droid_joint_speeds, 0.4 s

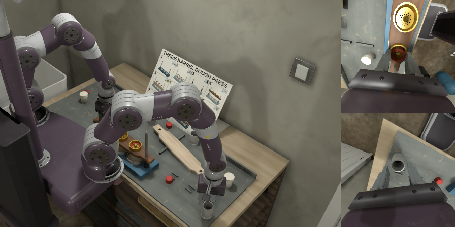R joints 48 33 34 95 -1 19 -78, 302 -462 93, -1 0 -100, -50 87 1, 49. L joints -21 9 51 102 0 19 106, 340 82 137, 0 0 -100, -100 8 0, 40. Torso joints 774. Base. Camera -467 -836 1226, 61 45 -65, 62 -78 4

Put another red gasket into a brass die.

[0.01, 0.07, 0.02, -0.04, 0.04, -0.06, -0.05, 0.48, -0.02, 0.03, 0.01, -0.01, 0.00, -0.03, 0.02, 0.61, 0.000, 0.000, 0.000, 0.000]
